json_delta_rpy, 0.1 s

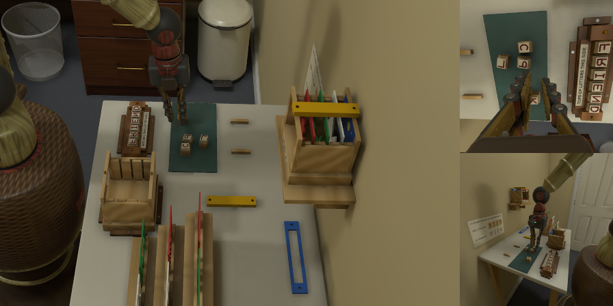R 434 142 893, 9 2 -100, -99 -14 -9, 15. Camera 628 -911 1979, -3 66 -75, 99 12 6

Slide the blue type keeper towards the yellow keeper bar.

{"arm": {"position": {"x": 20.0, "y": -11.1, "z": 0.0}, "rotation": {"roll": 0.1, "pitch": -1.0, "yaw": 0.0}}}
